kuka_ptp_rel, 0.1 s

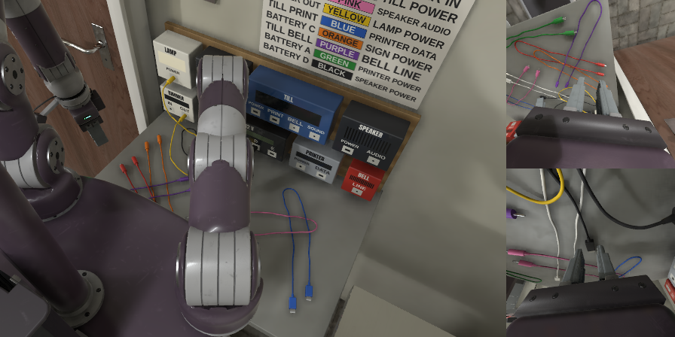R joints -31 78 -11 83 -16 50 154, 439 -20 39, -16 -35 -92, 93 -36 -3, 26. L joints 31 2 26 138 34 12 -90, 272 287 207, 12 -6 -99, 43 90 0, 25. Torso joints 777. Base. Camera -130 -312 896, 57 26 -78, 48 -87 6

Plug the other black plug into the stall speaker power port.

R: PTP_REL {A1 0.01, A2 0.56, A3 0.10, A4 -0.45, A5 -0.06, A6 -0.20, A7 0.08}
